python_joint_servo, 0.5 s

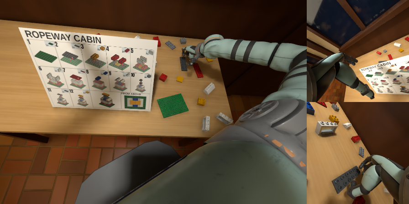R joints 20 85 -36 97 61 -36 54, 483 -490 731, -1 0 -100, 99 -12 0, 27, tips 14 12 91, 14 67 91, 5 37 62. L joints 150 49 -94 100 131 -95 109, 468 3 1179, 0 0 -100, -100 0 0, 81, tips 13 10 103, 18 -89 104, 3 -90 105. Torso joints 180. Base. Head -30 55. Camera 158 -38 1274, 32 -29 -91, -49 -87 10
right.servo_j([0.342, 1.492, -0.626, 1.695, 1.066, -0.626, 0.943])
right.gripper.move(0.027)
right.move_thumb(0.014, 0.012, 0.091)
right.move_index(0.014, 0.067, 0.091)
right.move_middle(0.005, 0.037, 0.062)
left.servo_j([2.613, 0.860, -1.642, 1.742, 2.284, -1.656, 1.898])
left.gripper.move(0.081)
left.move_thumb(0.013, 0.010, 0.103)
left.move_index(0.018, -0.089, 0.104)
left.move_middle(0.003, -0.090, 0.105)
torso.move(0.180)
base.move(0.000, 0.000, 0.000)
head.move(-0.524, 0.960)

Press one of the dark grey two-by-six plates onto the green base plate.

right.servo_j([0.438, 1.528, -0.759, 1.571, 1.743, -0.444, -0.044])
right.move_thumb(0.013, 0.012, 0.090)
right.move_middle(0.005, 0.037, 0.063)
head.move(-0.522, 0.959)
